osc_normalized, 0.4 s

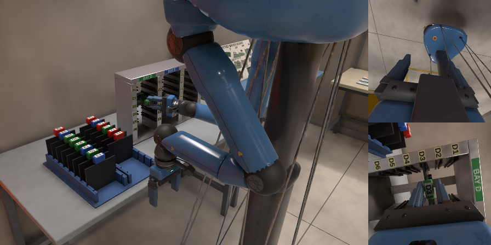R 608 -157 205, 92 40 1, -1 0 100, 31. L 151 216 124, 0 0 -100, 0 -100 0, 94. Base. Camera -374 787 792, 56 -69 -45, -76 -65 5

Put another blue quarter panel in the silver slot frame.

[-0.008, -0.007, -0.003, 0.000, 0.000, 0.000, 0.35, 0.000, 0.000, 0.000, 0.000, 0.000, 0.000, -1.00, 0.000, 0.000, 0.000]
